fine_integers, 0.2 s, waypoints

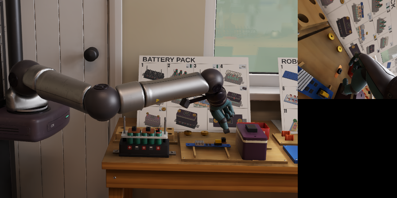R 696 164 36, 42 9 -90, -21 98 0, 28, tips 16 17 107, 17 77 107, 6 43 74, -10 40 66, -21 39 60. Base. Camera 734 -1326 475, -20 96 -22, 98 20 1
69617,16362,3561,-2836,26880,631,2775,1604,1728,10680,1656,7684,10718,649,4321,7416,-964,4036,6609,-2102,3880,5969,0,0,0

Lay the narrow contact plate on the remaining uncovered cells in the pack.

69656,16349,3045,-2639,26548,575,1991,1704,2328,10680,1656,7184,10818,650,4322,7427,-966,4041,6607,-2079,3873,5974,-4,4,-3
